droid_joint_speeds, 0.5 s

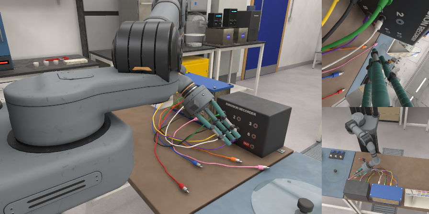R joints 7 -52 69 89 -73 72 -13, 581 58 87, 29 -71 -64, 92 3 38, 28. Torso joints 930. Base. Camera -1 -369 473, 53 76 -37, 82 -57 0

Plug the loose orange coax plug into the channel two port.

[-0.02, 0.05, 0.33, -0.20, -0.06, -0.12, 0.16, 0.78, 0.000, 0.000, 0.000, 0.000]
